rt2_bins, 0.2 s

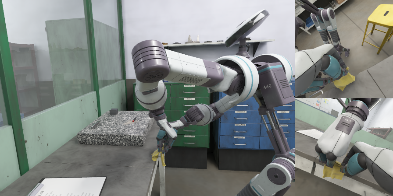R 342 390 902, 8 37 -93, 67 66 32, 0, tips 22 49 153, 26 69 155, 9 56 78. L 295 438 905, 22 26 -94, 68 65 35, 0, tips 22 -47 153, 25 -67 154, 9 -56 79. Camera -533 1104 1401, 80 -56 -19, -58 -81 -4

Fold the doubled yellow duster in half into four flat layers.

0 128 129 129 128 127 128 254 128 128 128 128 128 128 128 128 128 128 128 130 128 128 128 254 128 128 128 128 128 128 128 128 128
